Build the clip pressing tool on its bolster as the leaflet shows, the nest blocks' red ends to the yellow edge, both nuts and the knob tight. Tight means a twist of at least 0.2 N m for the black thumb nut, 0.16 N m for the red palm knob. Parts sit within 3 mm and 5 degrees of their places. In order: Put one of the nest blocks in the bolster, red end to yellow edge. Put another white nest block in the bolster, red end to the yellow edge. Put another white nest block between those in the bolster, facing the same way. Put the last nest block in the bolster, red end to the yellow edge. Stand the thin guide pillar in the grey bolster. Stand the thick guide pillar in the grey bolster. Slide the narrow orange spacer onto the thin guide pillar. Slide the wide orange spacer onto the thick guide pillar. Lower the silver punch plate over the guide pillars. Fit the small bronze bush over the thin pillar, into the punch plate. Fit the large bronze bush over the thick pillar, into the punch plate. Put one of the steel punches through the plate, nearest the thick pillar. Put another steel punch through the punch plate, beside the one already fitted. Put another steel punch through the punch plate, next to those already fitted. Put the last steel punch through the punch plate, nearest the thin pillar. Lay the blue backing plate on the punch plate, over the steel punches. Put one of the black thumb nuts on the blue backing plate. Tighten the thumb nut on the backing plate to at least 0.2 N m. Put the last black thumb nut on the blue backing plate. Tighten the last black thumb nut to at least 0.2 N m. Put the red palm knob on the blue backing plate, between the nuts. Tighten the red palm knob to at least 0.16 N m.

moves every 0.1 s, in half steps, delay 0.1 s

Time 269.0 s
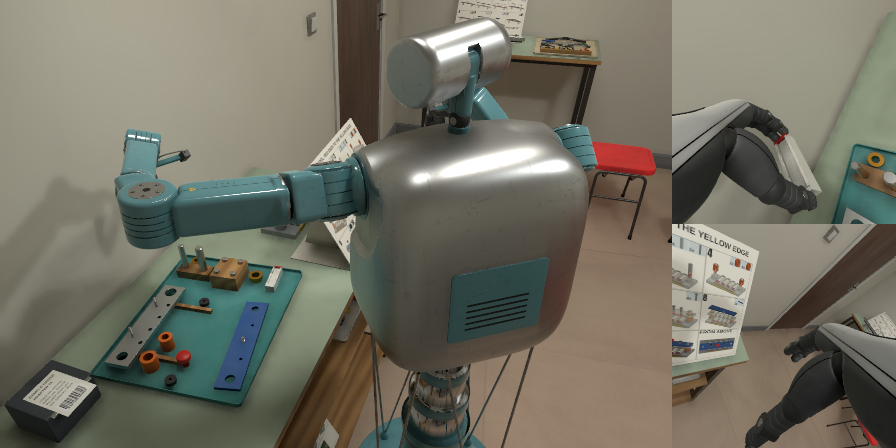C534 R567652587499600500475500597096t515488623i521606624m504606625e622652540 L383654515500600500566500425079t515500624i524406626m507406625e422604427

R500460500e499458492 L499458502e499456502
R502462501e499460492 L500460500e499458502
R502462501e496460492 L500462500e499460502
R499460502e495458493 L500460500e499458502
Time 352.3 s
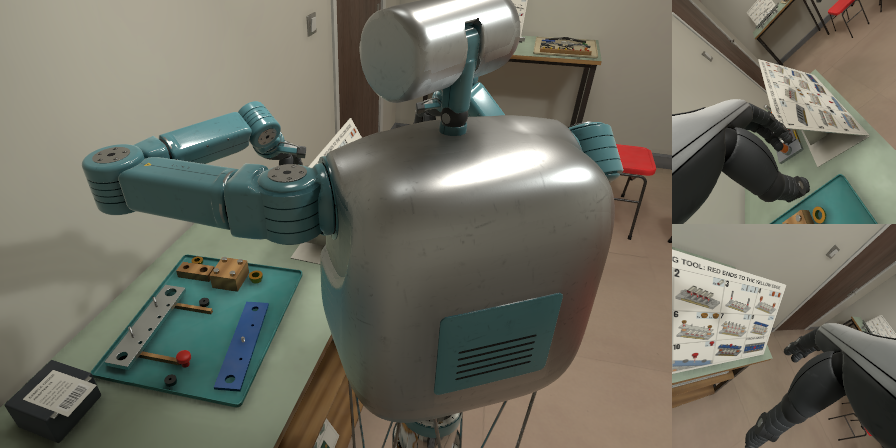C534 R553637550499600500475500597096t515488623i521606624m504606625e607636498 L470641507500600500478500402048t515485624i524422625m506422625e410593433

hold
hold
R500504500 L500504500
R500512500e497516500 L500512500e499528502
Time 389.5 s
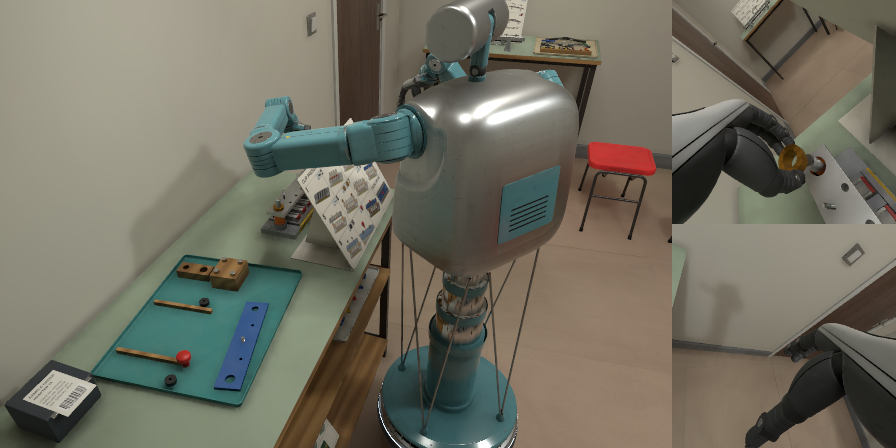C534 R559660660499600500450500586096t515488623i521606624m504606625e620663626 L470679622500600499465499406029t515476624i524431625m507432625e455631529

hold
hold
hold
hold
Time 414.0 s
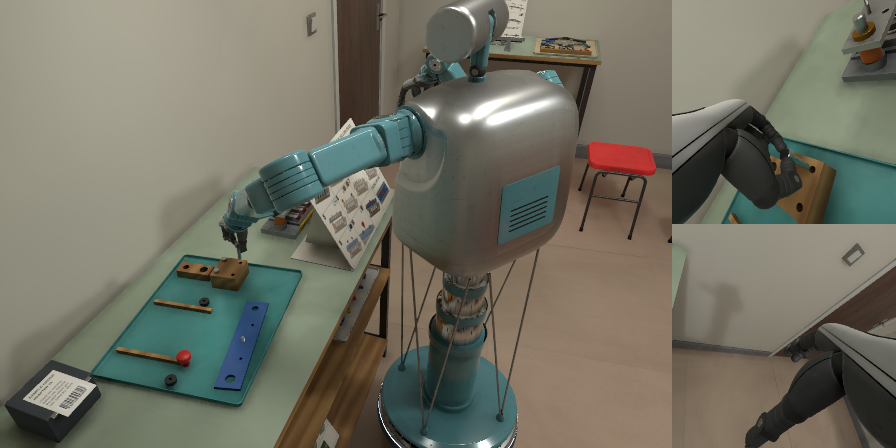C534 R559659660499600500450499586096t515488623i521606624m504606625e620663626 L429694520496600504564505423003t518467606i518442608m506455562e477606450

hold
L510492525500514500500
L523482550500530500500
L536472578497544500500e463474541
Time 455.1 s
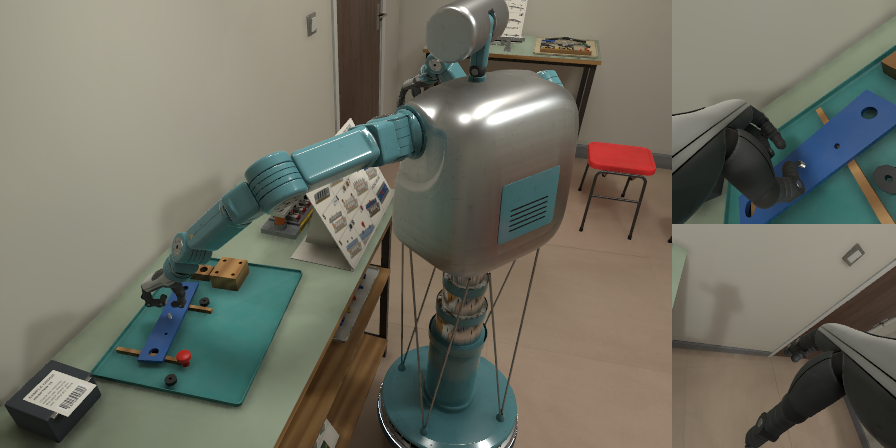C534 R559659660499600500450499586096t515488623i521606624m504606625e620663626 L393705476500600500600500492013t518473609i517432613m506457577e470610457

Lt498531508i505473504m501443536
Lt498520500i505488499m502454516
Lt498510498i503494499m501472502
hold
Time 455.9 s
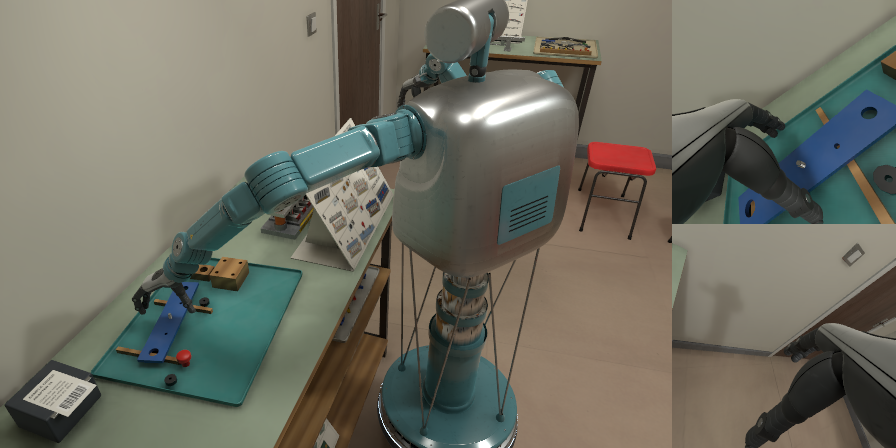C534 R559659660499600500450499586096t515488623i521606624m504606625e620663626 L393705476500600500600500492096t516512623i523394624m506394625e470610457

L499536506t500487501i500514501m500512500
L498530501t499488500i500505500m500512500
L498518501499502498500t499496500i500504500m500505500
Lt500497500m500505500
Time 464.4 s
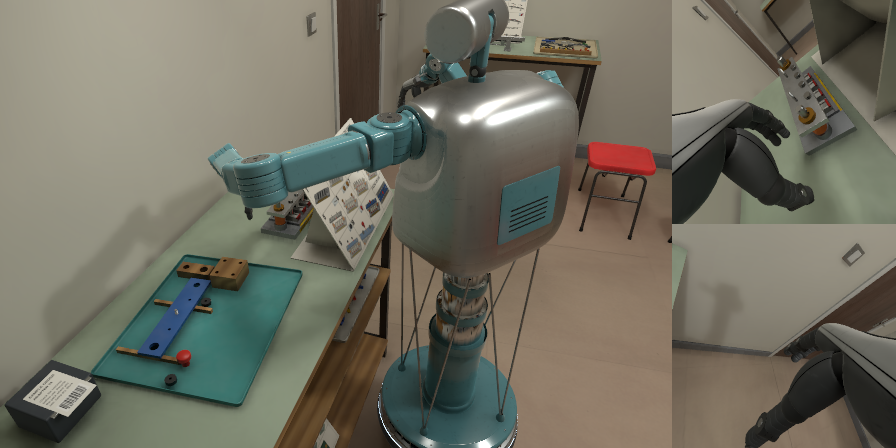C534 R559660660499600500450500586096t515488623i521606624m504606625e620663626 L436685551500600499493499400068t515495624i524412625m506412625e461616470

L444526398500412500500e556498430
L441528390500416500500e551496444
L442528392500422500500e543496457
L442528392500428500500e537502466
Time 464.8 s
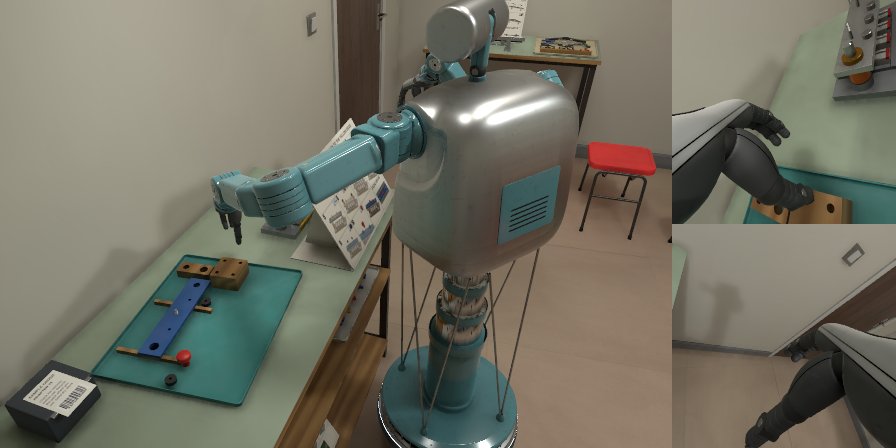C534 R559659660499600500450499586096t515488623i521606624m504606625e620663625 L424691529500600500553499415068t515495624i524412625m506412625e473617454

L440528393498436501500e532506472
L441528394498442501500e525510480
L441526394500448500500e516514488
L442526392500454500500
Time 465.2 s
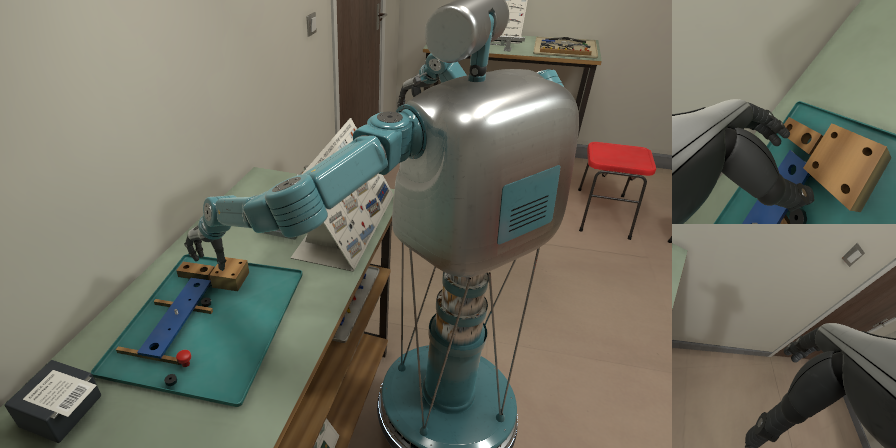C534 R559659660499600500450499586096t515488623i521606624m504606625e620663625 L412696507500600500585500448068t515495624i524412625m506412625e479618448

L444526395498462501500
L449526401498470501500
L458522421498478501500
L469514446498484501500e493508505
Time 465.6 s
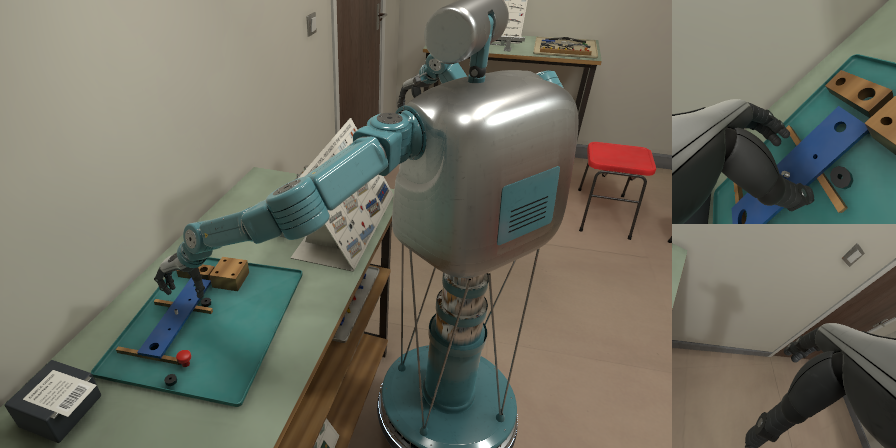C534 R559659660499600500450499586096t515488623i521606624m504606625e620663626 L400702485501600500596499472068t515495624i524412625m506412625e480619448

L483506473
L493502490
L499500498500498500500
hold
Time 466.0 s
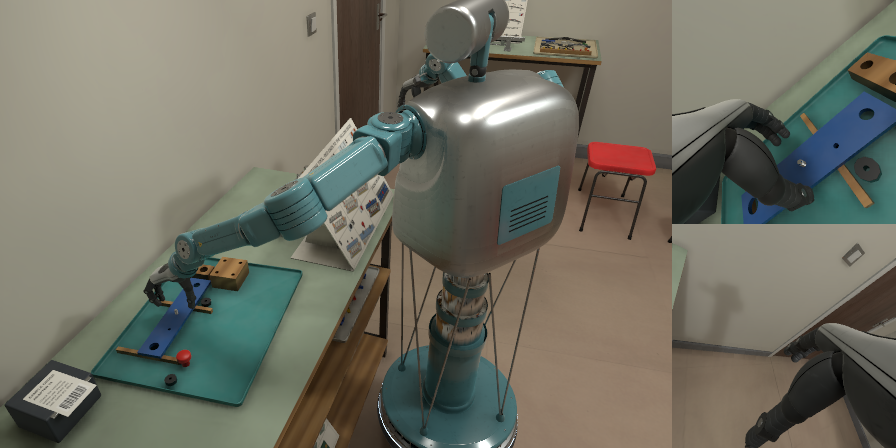C534 R559659660499600500450500586096t515488623i521606624m504606625e620663626 L397703479500600500597500477068t515495624i524412625m506412625e479620449

hold
L497522502501502502500
L493544505
L493548505498502501500
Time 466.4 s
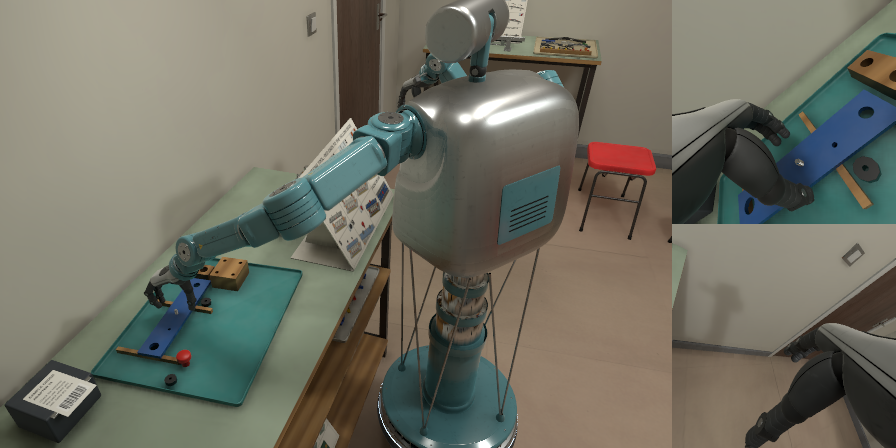C534 R559659660499600500450499586096t515488623i521606624m504606625e620663626 L397706480500600500597500477068t515495624i524412625m506412625e478620450

L498538501
L502522499
hold
hold
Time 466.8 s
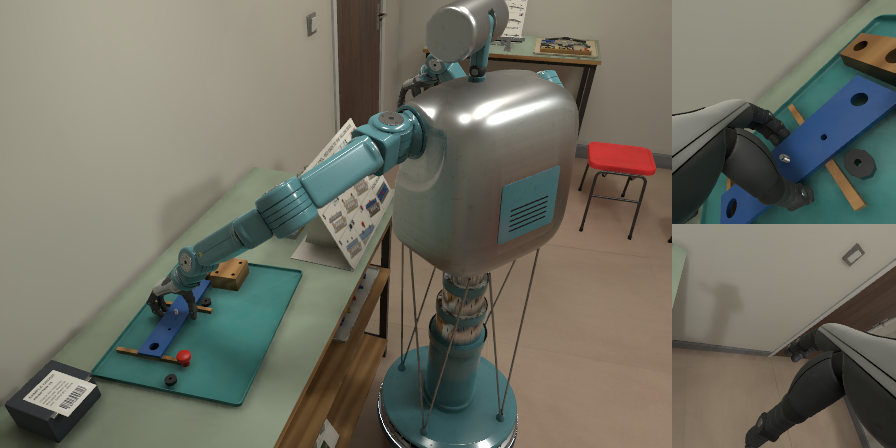C534 R559659660499600500450499586096t515488623i521606624m504606625e620663626 L396713480500600500597500477068t515495624i524412625m506412625e474622453

hold
Lt500494500i500505500m500505500
hold
Lt500494500i500505500m500505500
Lt500495500i500505500m500505500
Lt500496500i500505500m500501500
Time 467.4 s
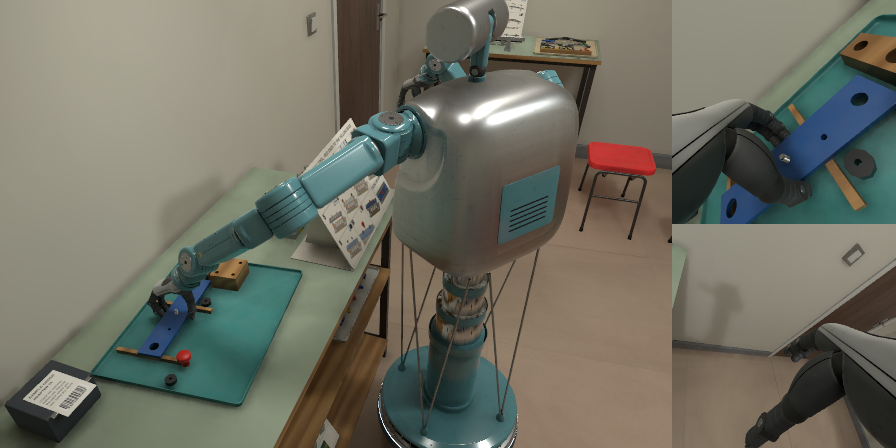C534 R559659660499600500450499586096t515488623i521606624m504606625e620663626 L396713480500600500597500477058t515489624i524417625m506417625e474622453

Lt500499500i499500500
Lt501489499i499504500m500505499
Lt501478497i499510499m500511498
Lt502471494i499515498m500515496
hold
Lt502471494i499516498m500516497
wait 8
L498498501
L498496501
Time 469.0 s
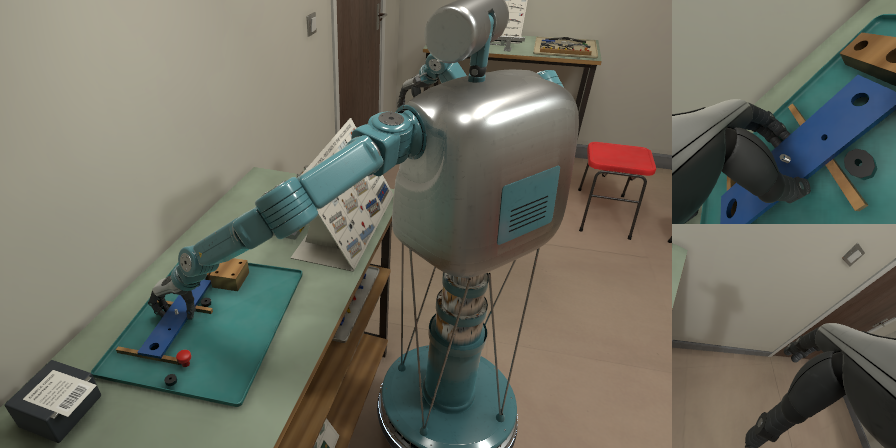C534 R559659660499600500450499586096t515488623i521606624m504606625e620663626 L396713480500600500597500477052t515486624i524419625m507419626e474622453

L498490501
L501474502
L503456500
L503448500
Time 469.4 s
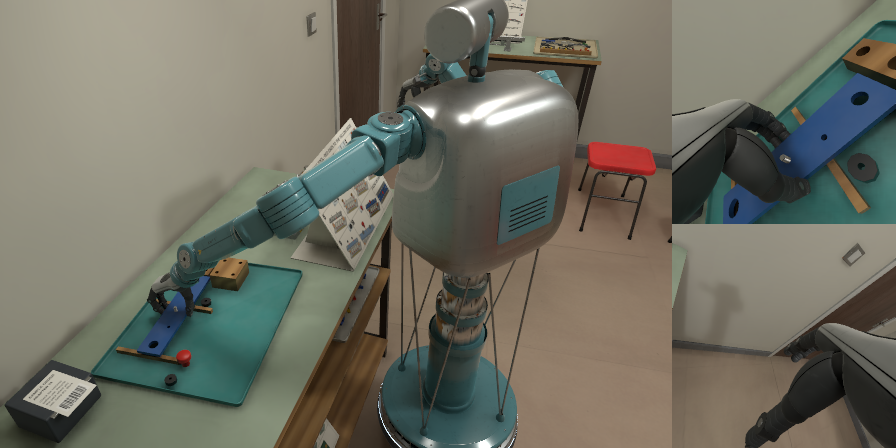C534 R558659660499600500450500586096t515488623i521606624m504606625e620663626 L396710480500600500597500477052t515487624i524420625m507419626e475621453

L500450500e518494484
L500470500
hold
hold
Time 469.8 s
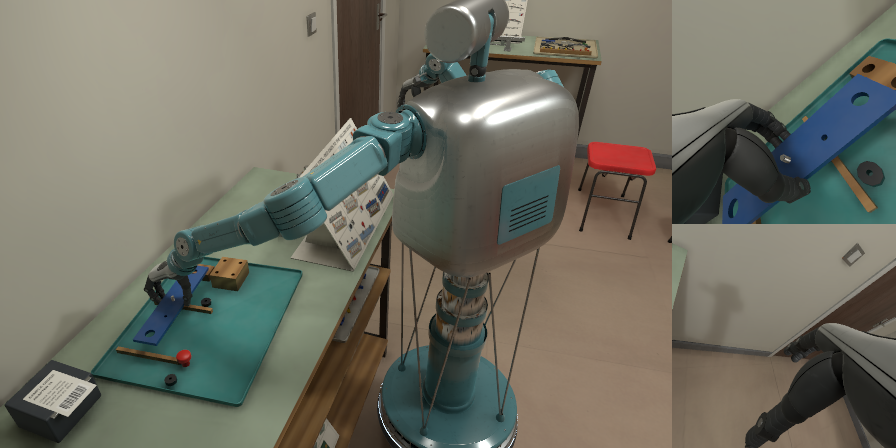C534 R559659660499600500450499586096t515488623i521606624m504606625e620663625 L396702480500600499597500477052t515487624i524420625m507419626e479620449

L513492525502518499500
L527486547502538499500
L534484562500550500500
L535482569500554500500
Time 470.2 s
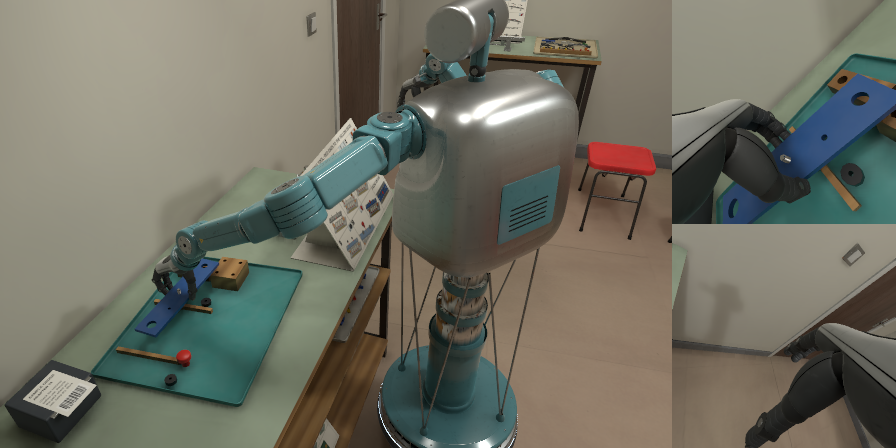C534 R559659660499600500450500586096t515488623i521606624m504606625e620663625 L401700488500600500589500455052t515487624i524420625m507420626e479618448

L536482570500556500500e503518498
L538480571500556500500
L540482572502556499500
L537484572502558499500
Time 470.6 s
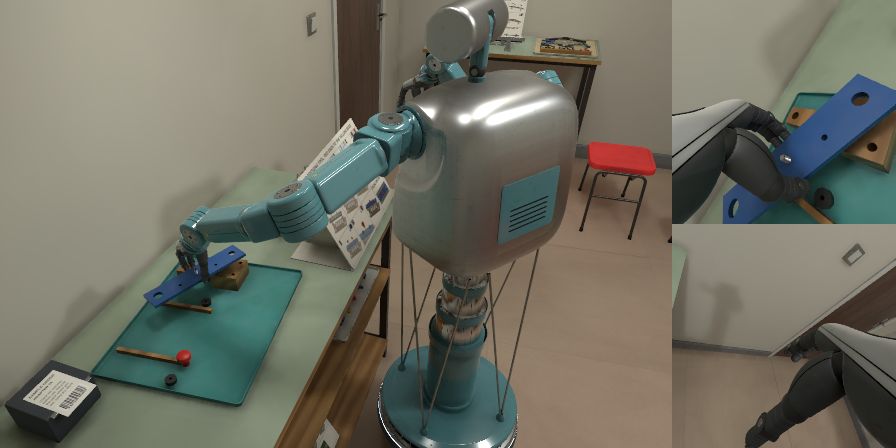C534 R559659660499600500450499586096t515488623i521606624m504606625e620663626 L408697501500600500568500426052t515487624i524420625m507420626e480621448

L537484569502558499500
L539482568500556500500
L540482570500556500500
L538482571502556499500
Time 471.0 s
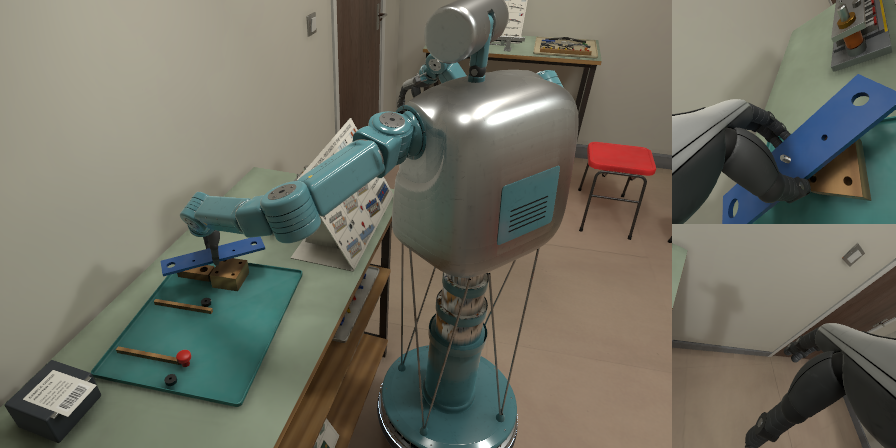C534 R559659660499600500450499586096t515488623i521606624m504606625e620663626 L416694516500600500531500405052t515487624i524420625m507420626e476623452

L538480571502556499500
L537480569500556500500
L539480568500556500500
L538478571500556500500
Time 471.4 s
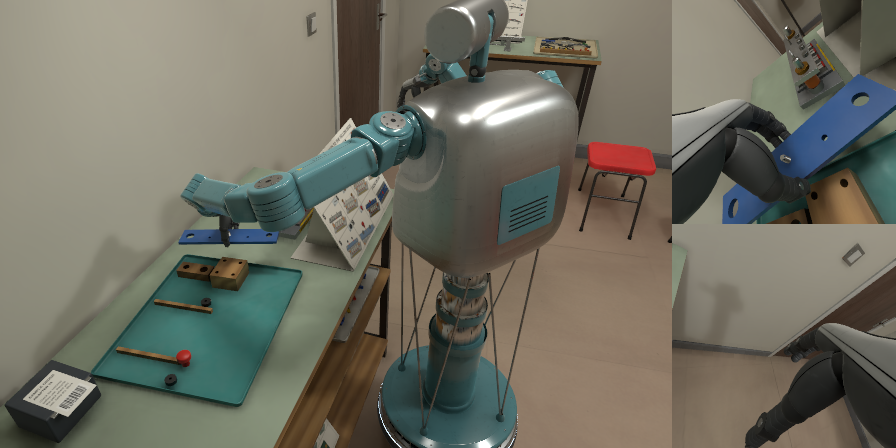C534 R559659660499600500450499586096t515488623i521606624m504606625e620663626 L425690532500600500490500401052t515487624i524420625m507420626e469622459

L537480569502556499500
L536482568502556499500
L537482569500556500500
L540482570500556500500
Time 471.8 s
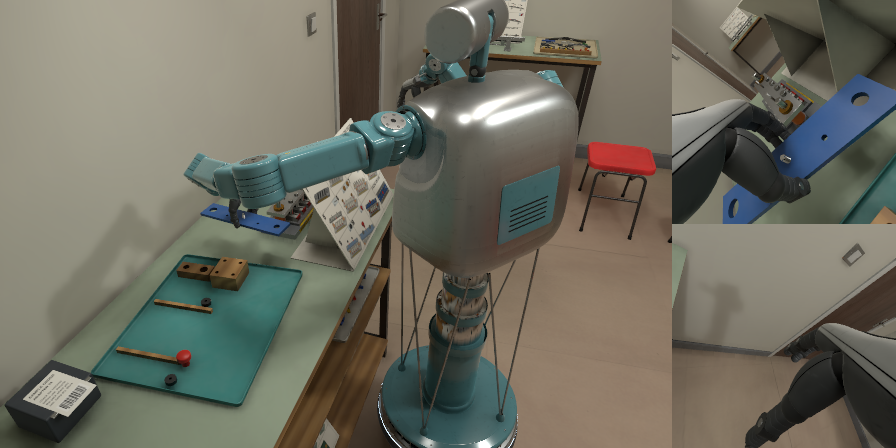C534 R559659660499600500450499586096t515488623i521606624m504606625e620663626 L433686546500600501450501414052t515487624i524420625m507420626e459618472

L542482569500556500500
L539480568503556500500
L539484568503556500500
L540490570500554500500
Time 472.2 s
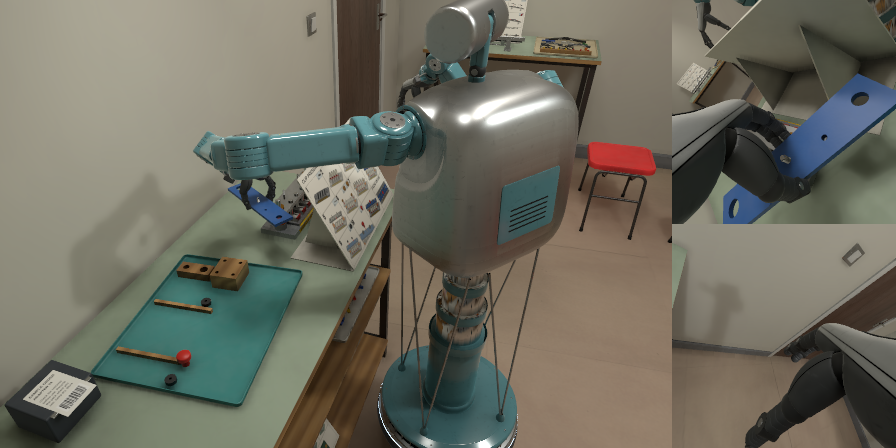C534 R559659660499600500450499586096t515488623i521606624m504606625e620663626 L441683561500600502419501442052t515487624i524420625m507420626e452612489

L540496572500554500500
L538498574501556502500
L540500572501556502500
L541500571501556502500
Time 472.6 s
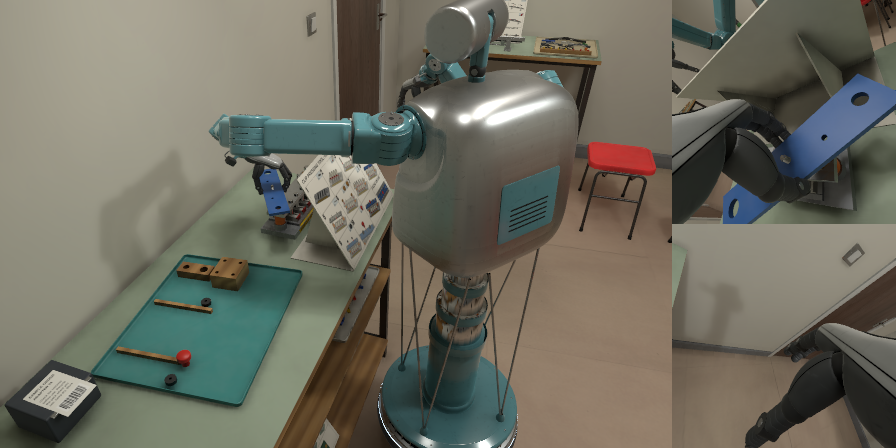C534 R559659660499600500450500586096t515488623i521606624m504606625e620663626 L449682577501600502402501480052t515487624i524420625m507420626e450611511

L542502569501556502500
L543502567501554502500
L538504559501548502500e536508598
L529504551501540502500t503470493i499514498m499515496e537504582
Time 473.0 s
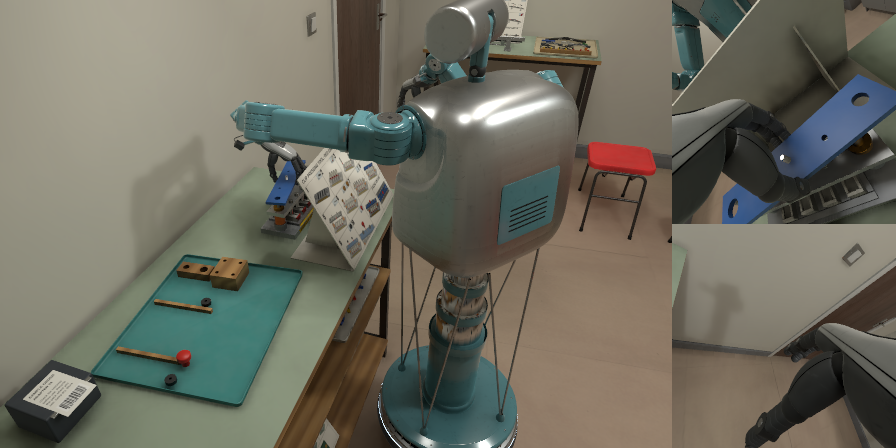C534 R559659660499600500450500586096t515488623i521606624m504606625e620663625 L459683593501600502403500525052t515487624i524420625m507420626e457614539

L517500530501524502500
hold
hold
hold
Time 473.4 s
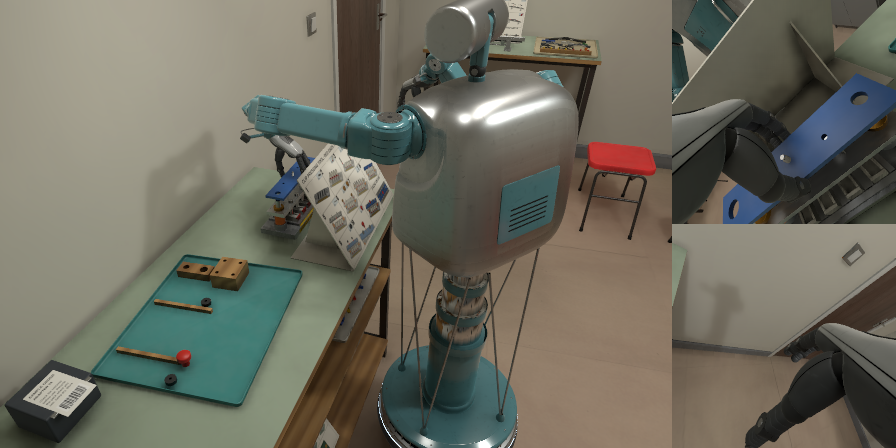C534 R559659660499600500450499586096t515488623i521606624m504606625e620663626 L461684596501600503406500535052t516486624i524419625m506420626e460614545

hold
hold
L498510501499500498500
L497522500499502498500
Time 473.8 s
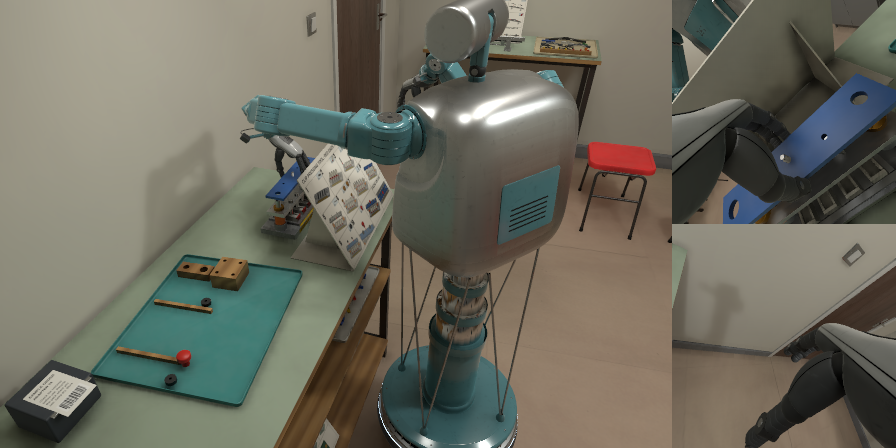C534 R559659660499600500450499586096t515488623i521606624m504606625e620663626 L461684597501600502406500535052t516486624i524419625m506420626e460615546

L500526500
L500520500
L500510500
hold
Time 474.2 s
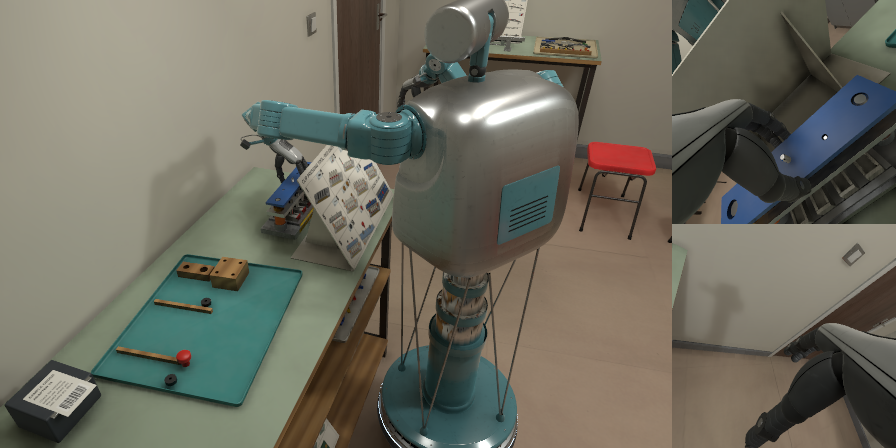C534 R559660660499600500450500586096t515488623i521606624m504606625e620663626 L461689596502600502407501536052t516486624i524419625m506420626e461617547

Lt501470493m499515496
hold
hold
hold
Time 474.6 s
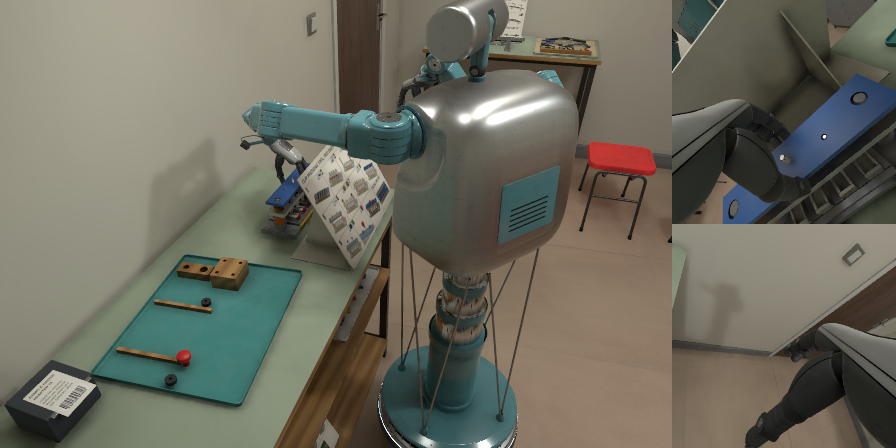C534 R559659660499600500450500586096t515488623i521606624m504606625e620663626 L461689597501600502407501536052t516486624i524419625m506420626e461618547

hold
L500496500
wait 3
L500508500
L500518500
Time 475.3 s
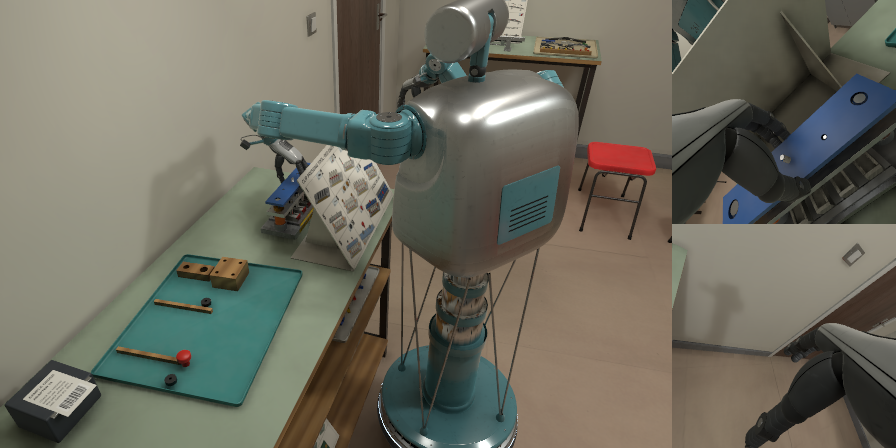C534 R559659660499600500450500586096t515488623i521606624m504606625e620663626 L461689597501600502407501536052t516486624i524419625m506419626e461618547

L500518500
L500514500
hold
L500502500
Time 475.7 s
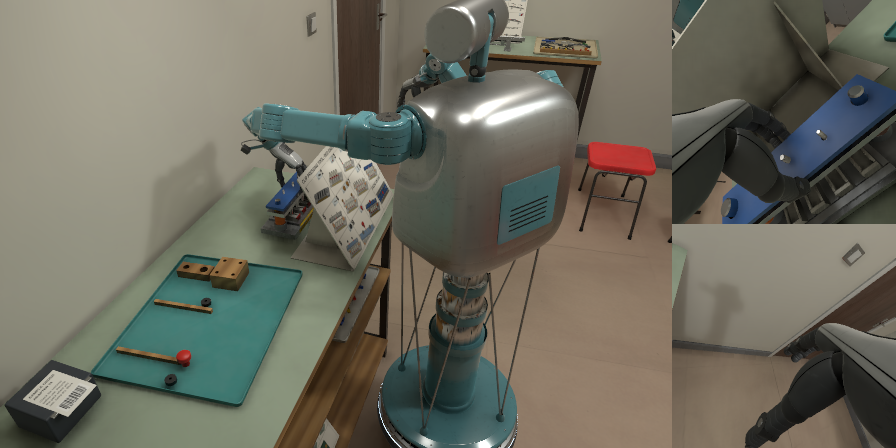C534 R559660660499600500450500586096t515488623i521606624m504606625e620663626 L461693597502600502407501536052t516486624i524419625m506419626e462620548

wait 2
L500500500t500477496i499511499m500511497
Lt500492499i500504500m500504499
Lt500501500i500499500m500499500
Lt500501500i500499500m500499500
Lt500501500i500498500m500498500
Lt500502500i500498500m500498500
Lt500506500i500495500m500495500
Lt500508500i500493500m500494500
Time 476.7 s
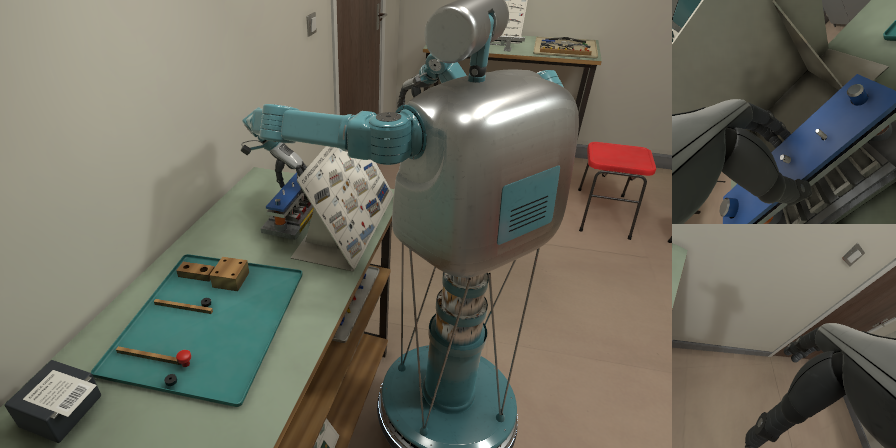C534 R559659660499600500450499586096t515488623i521606624m504606625e620663626 L461693597501600502407501536058t515489624i524417626m506417626e462620548

Lt500505500i500496500m500496500
Lt500501500i500499500
L499496498
L496474491500496500500
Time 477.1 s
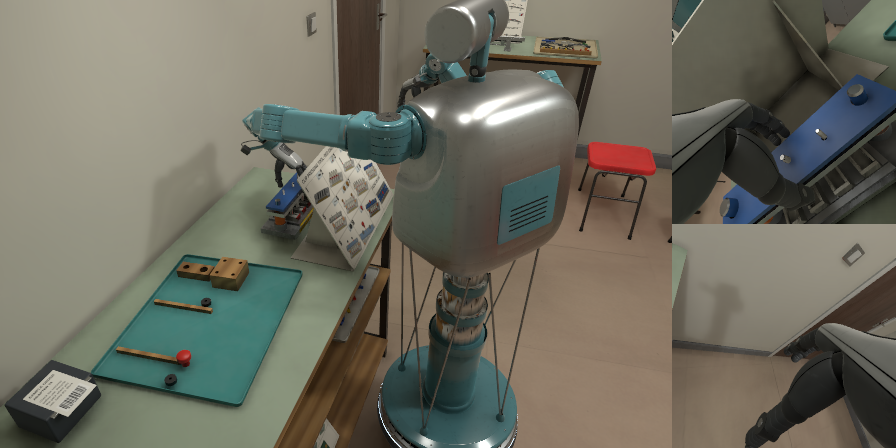C534 R559659660499600500450499586096t515488623i521606624m504606625e620663626 L461693597501600502407501536070t515496624i524411626m506411626e462620548

L491456474500486500500
L476464436500464500500e453458403
L461486398499444498500
L456498377498434497500
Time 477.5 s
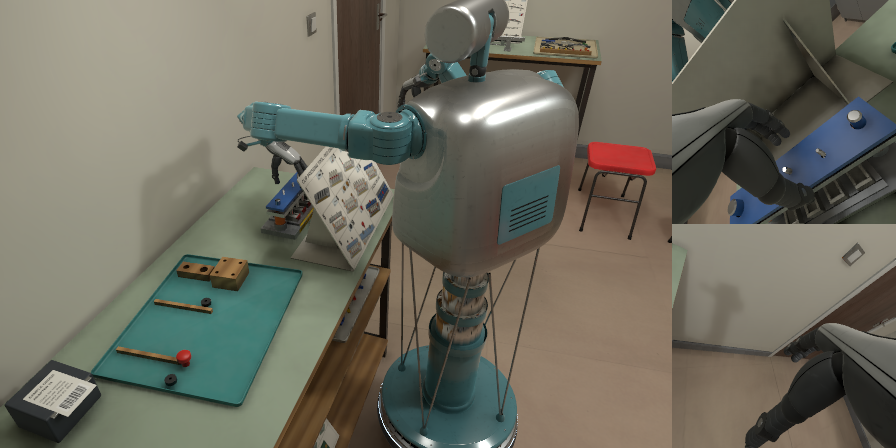C534 R559660661499600500450500586096t515488623i521606624m504606625e620663626 L457686587500600502402500518069t515495624i524411626m506411626e453613529

L458500373499432498500
L462500375499432498500
L462504375499432498500
L459510377499434498500
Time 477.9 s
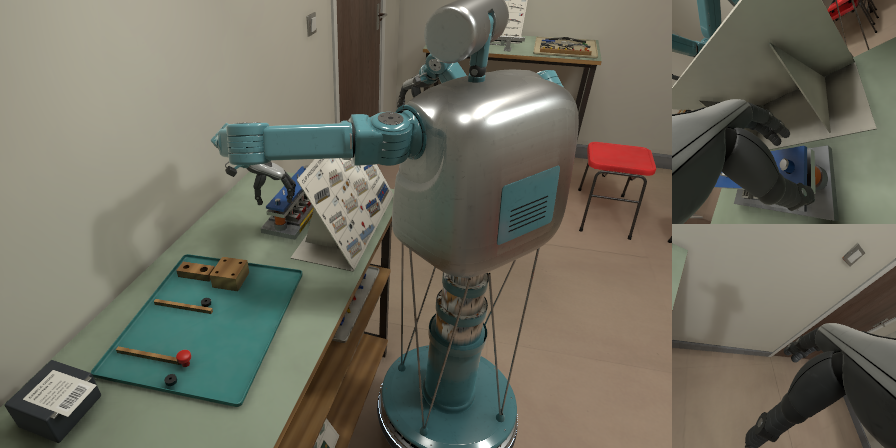C534 R559660660499600500449500586096t515488623i521606624m504606625e620663626 L449686564500600502403501474069t515495624i524411626m506411626e450613501

L460518379499434498500
L460524379499434498500
L457526378499434498500e565526395
L456524377499434498500
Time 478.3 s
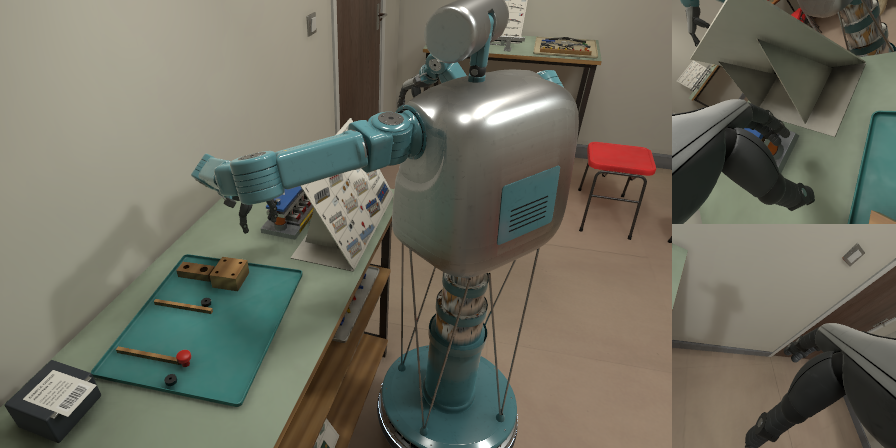C534 R559660660499600500449500586096t515488623i521606624m504606625e620663626 L441690538500600501428501431069t515495624i524411626m506411626e460617471

L459524377499434498500
L457524378497434500500
L455526379498434501500
L457526381498434501500
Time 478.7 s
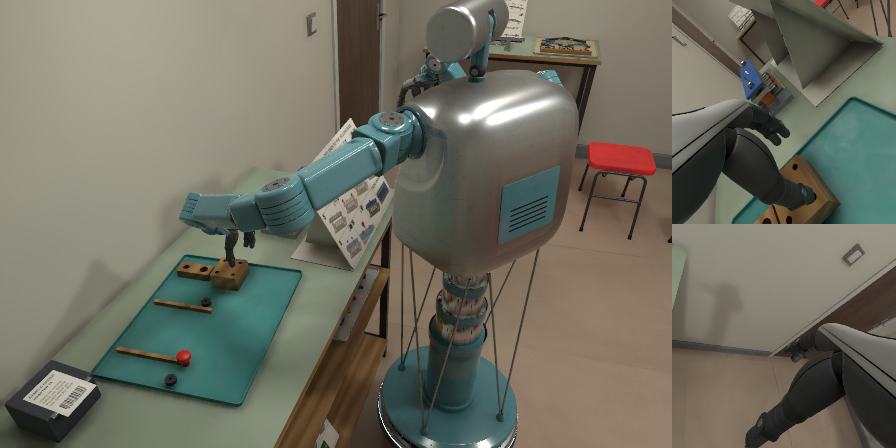C534 R559659660499600500450499586096t515488623i521606624m504606625e620663626 L432695511501600501470501405069t515495624i524411626m506411626e475621453

L460524379498434501500
L460520379498434501500
L460518379498434501500
L461520380497434500500
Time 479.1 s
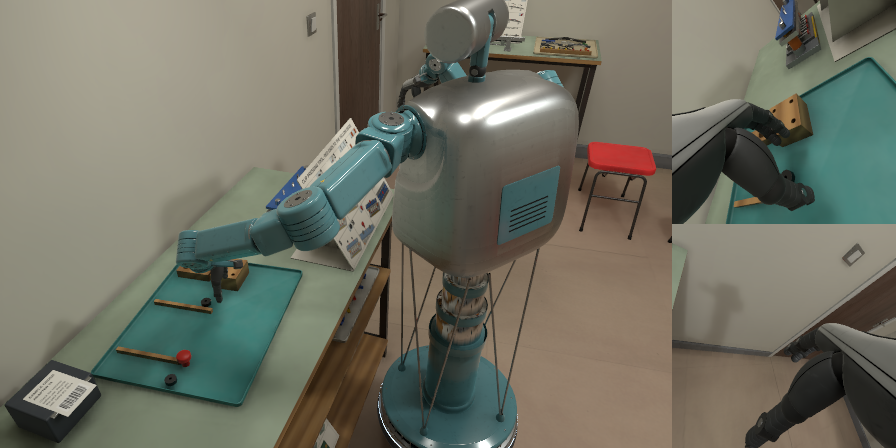C534 R559659660499600500450499586096t515488623i521606624m504606625e620663626 L422700485500600501519501402069t515495624i524411626m506411626e486623445

L463522379497434500500
L463522379498434501500
L461522380498434501500
L459524381498434501500
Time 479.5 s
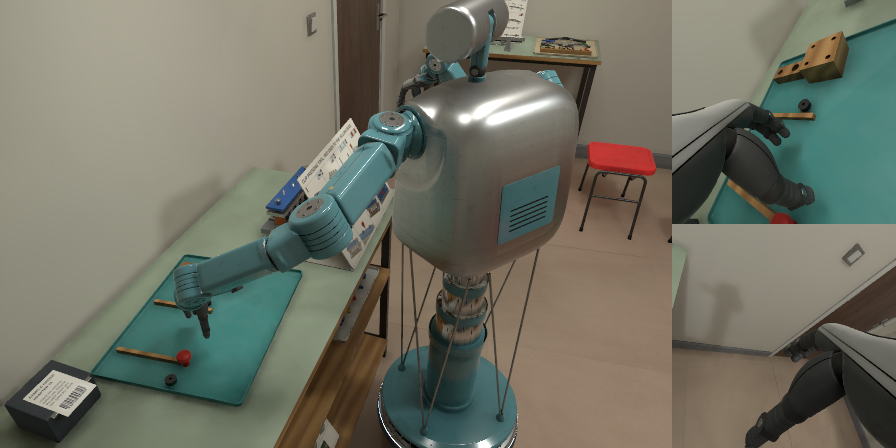C534 R559659660499600500450499586096t515488623i521606624m504606625e620663626 L414704459501600500563500422069t515495624i524411626m506411626e490626442

L458522387498436501500e486536518
L468518410498450501500
L477512437498464501500
L487506468498482501500
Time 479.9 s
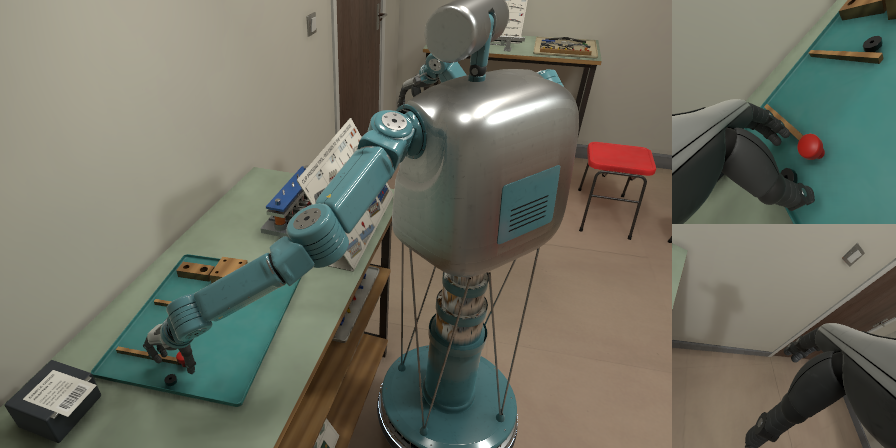C534 R559659660499600500450499586096t515488623i521606624m504606625e620663625 L406709434501600501592500460069t515495624i524411626m506411626e487634446

L495502489498494501500
hold
hold
L498502501t500497500i500502500m500503500
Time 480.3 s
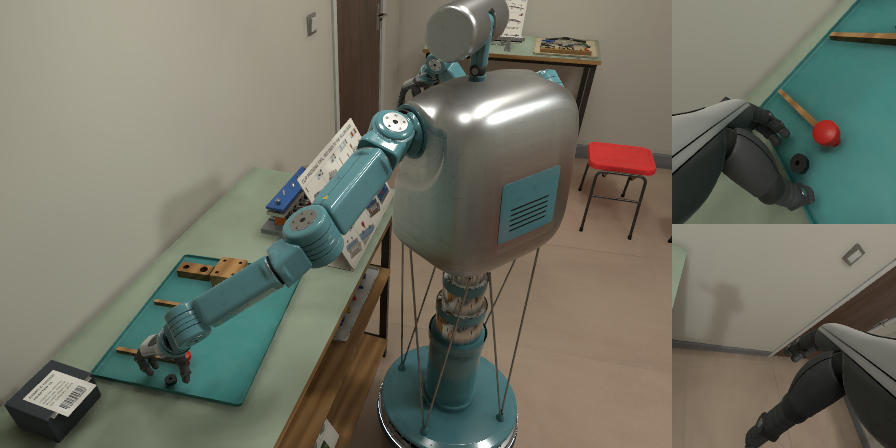C534 R559660660499600500450500586096t515488623i521606624m504606625e620663625 L405710431500600500594500466069t515495624i524411626m506411626e486634447

L498504501t500492500i500507500m500508500
L500512503t500488500i500511500m500512500
L501520502t500489500i500511500m500512500e501522509
L501524502t500496500i500505500m500506500e498526511
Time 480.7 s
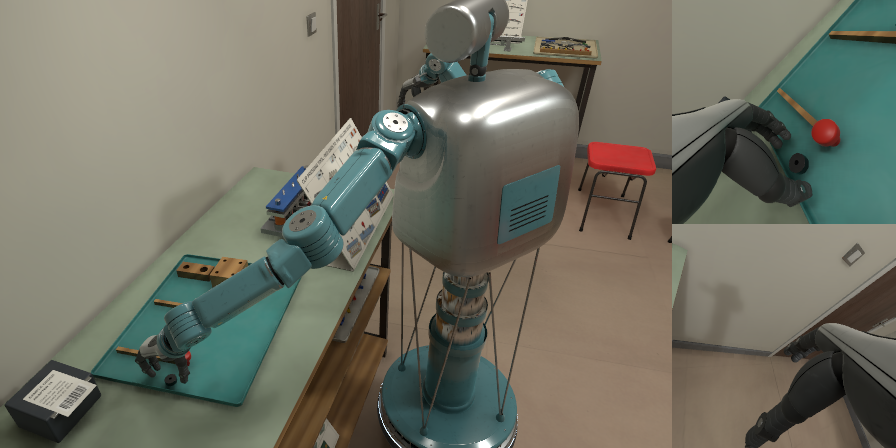C534 R559659660499600500450499586096t515488623i521606624m504606625e620663625 L405711432500600500594500465055t515488624i524418626m506419626e486635448

L501520502t500498500i500505500m500504500e497520510
L501510502t500497500e499510506
L500504500t500501500i500501500
Lt500494499i499504499m500504499
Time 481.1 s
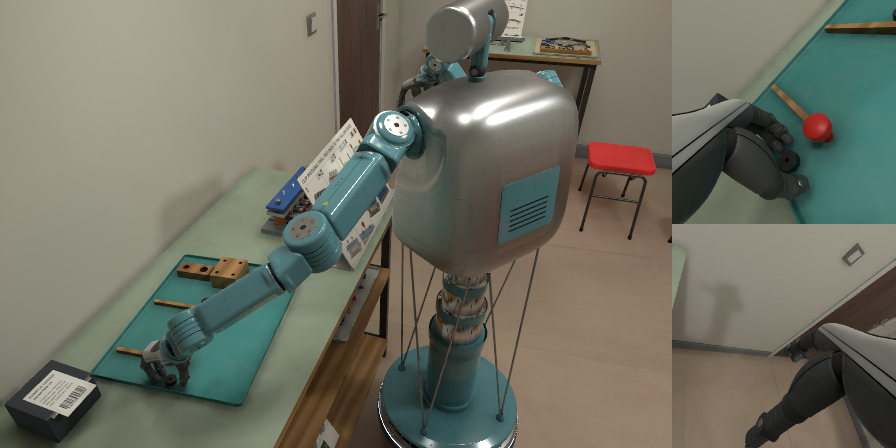C534 R559659660499600500450499586096t515488623i521606624m504606625e620663625 L405715432500600500594500465040t516482625i524426626m506427626e485640450

Lt500498500i500501500m500500499
Li500503500m500503500
Lt499496500i500504500m500504500
Li500505500
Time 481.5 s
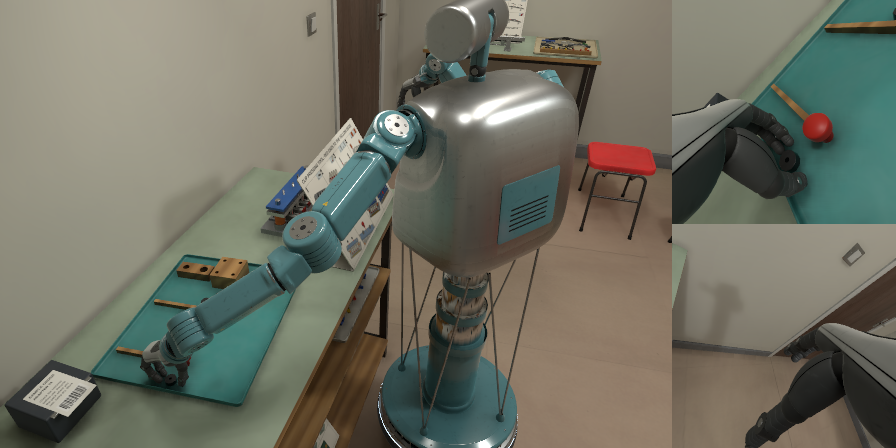C534 R559660660499600500450500586096t515488623i521606624m504606625e620663625 L405715432500600500594500465036t516479624i524429625m506429625e485640450

Lt500495500i500505500m500505500
Lt500496500i500505500m500504500
Lt500496500i500505500m500504500
Lt500496500i500505500m500505500
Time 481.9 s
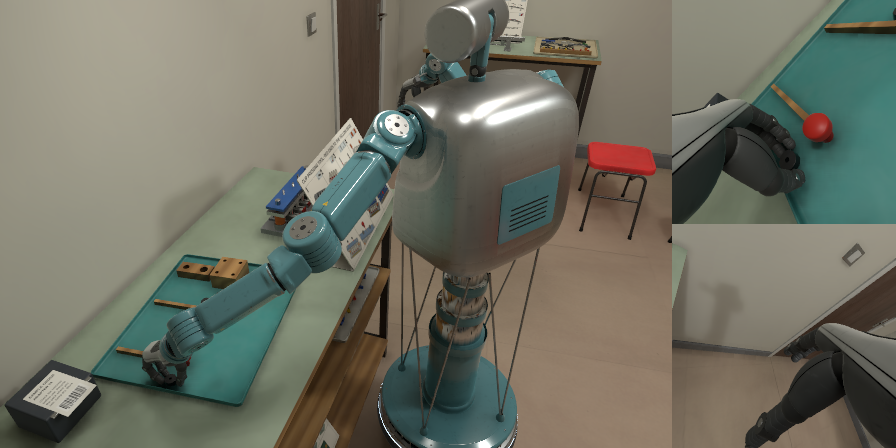C534 R559659660499600500450499586096t515488623i521606624m504606625e620663625 L405715432500600500594500465025t515474624i524434625m506435625e485640450

Lt500496500i500505500m500505500
Lt500501500i500505500m500499500
Lt500498500i500502500m500501500
Lt501492498i499502499m500504498
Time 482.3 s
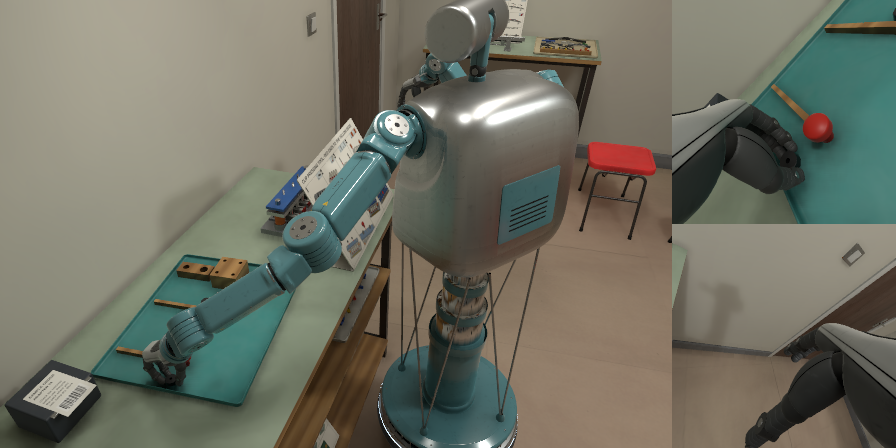C534 R559659660499600500450499586096t515488623i521606624m504606625e620663625 L405715432500600500594500465020t515473625i524440626m506437626e485640450

Lt501486497i499504498m500507498
Lt501488497m500505498
Lt501488497i499505498m500506498
L502496499
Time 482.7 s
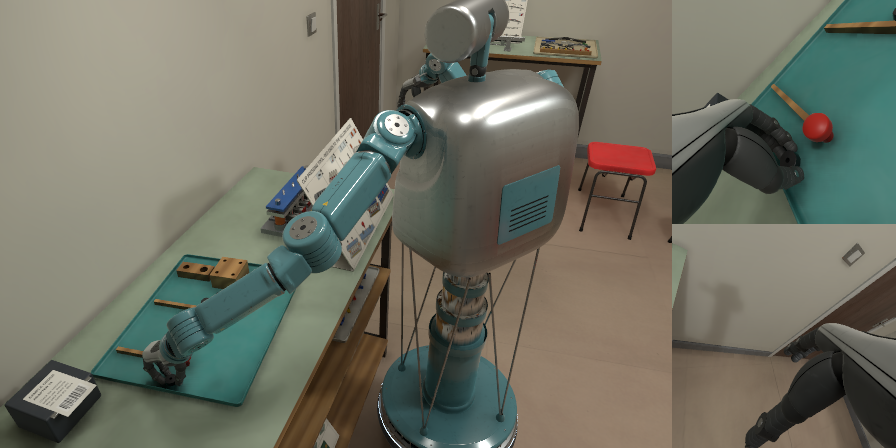C534 R559659660499600500450499586096t515488623i521606624m504606625e620663625 L405715432500600500594500465018t515472624i524440625m506438626e485640450

L502488499
L500478500
L498472501
L498480501
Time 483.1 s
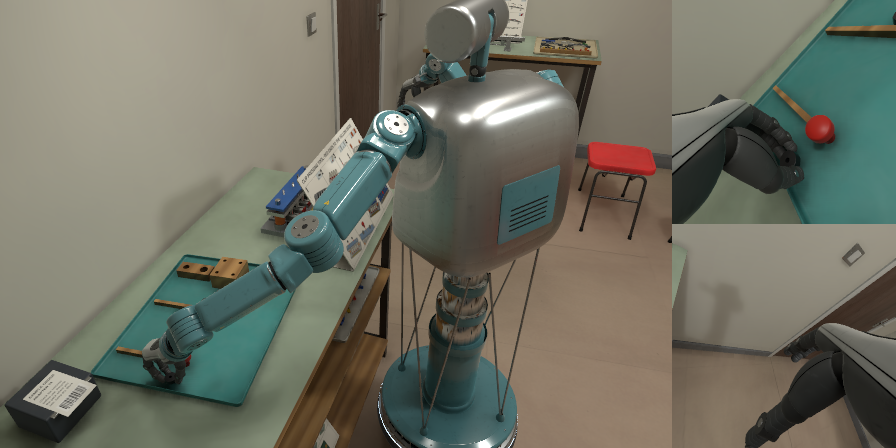C534 R559659660499600500450499586096t515488623i521606624m504606625e620663625 L405713432500600500594500465018t515472624i524440625m506438626e486638448

hold
hold
hold
L508484521498506501500
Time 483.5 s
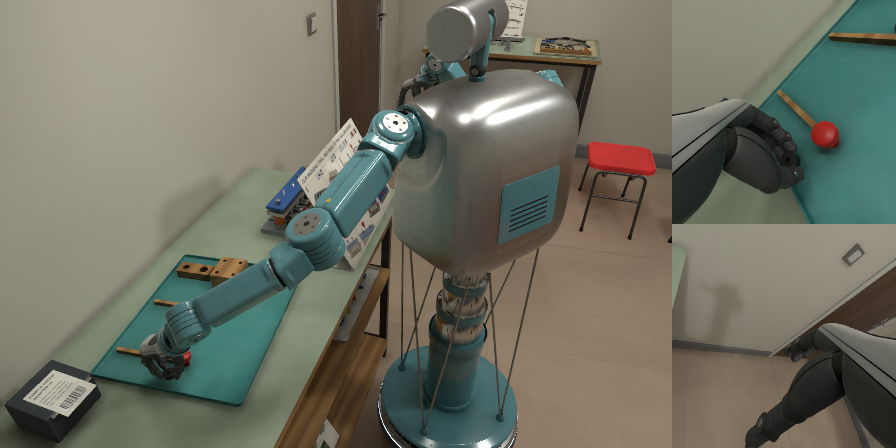C534 R559659660499600500450499586096t515488623i521606624m504606625e620663625 L405710432500600500594500465018t515472624i524440625m506438626e487636447

L518466549500512500500
L529458578500520500500
L536460602500526500500t501486496i499506498m500507497
L541466616502530499500t501485496i499507498m500508497
